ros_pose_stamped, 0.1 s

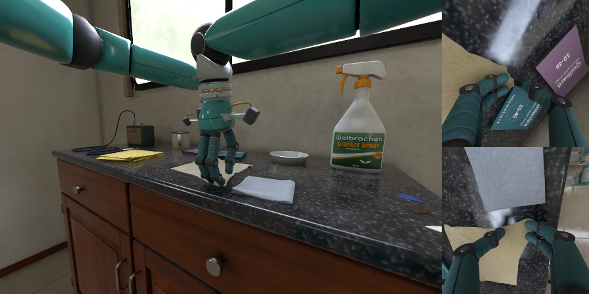R 463 238 841, 15 0 -99, -99 -1 -15, 33, tips 0 -26 145, 12 24 147, -12 24 147. L 646 411 843, 28 24 -93, 70 62 37, 21, tips 0 19 145, 12 -19 147, -12 -19 147. Head 33 8. Camera 169 50 942, 83 54 -14, 55 -84 0
right_pose: {position: {x: 0.4629, y: 0.2376, z: 0.8408}, orientation: {x: -0.709, y: 0.701, z: -0.054, w: 0.055}}
right_gripper: {position: 0.0330}
right_thumb: {thumb_x: 0.0000, thumb_y: -0.0259, thumb_z: 0.1454}
right_index: {index_x: 0.0115, index_y: 0.0239, index_z: 0.1468}
right_middle: {middle_x: -0.0115, middle_y: 0.0244, middle_z: 0.1467}
left_pose: {position: {x: 0.6464, y: 0.4108, z: 0.8427}, orientation: {x: 0.404, y: 0.895, z: 0.170, w: 0.081}}
left_gripper: {position: 0.0207}
left_thumb: {thumb_x: 0.0000, thumb_y: 0.0189, thumb_z: 0.1454}
left_index: {index_x: 0.0115, index_y: -0.0191, index_z: 0.1466}
left_middle: {middle_x: -0.0115, middle_y: -0.0187, middle_z: 0.1466}
head: {pan: 0.578, tilt: 0.139}

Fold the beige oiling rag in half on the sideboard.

right_pose: {position: {x: 0.4629, y: 0.2376, z: 0.8397}, orientation: {x: -0.709, y: 0.701, z: -0.055, w: 0.054}}
right_gripper: {position: 0.0368}
right_thumb: {thumb_x: 0.0000, thumb_y: -0.0257, thumb_z: 0.1451}
right_index: {index_x: 0.0115, index_y: 0.0280, index_z: 0.1485}
right_middle: {middle_x: -0.0115, middle_y: 0.0283, middle_z: 0.1477}
left_pose: {position: {x: 0.6536, y: 0.4180, z: 0.8477}, orientation: {x: 0.404, y: 0.895, z: 0.170, w: 0.081}}
left_gripper: {position: 0.0214}
left_thumb: {thumb_x: 0.0000, thumb_y: 0.0194, thumb_z: 0.1454}
left_index: {index_x: 0.0115, index_y: -0.0194, index_z: 0.1465}
left_middle: {middle_x: -0.0115, middle_y: -0.0180, middle_z: 0.1467}
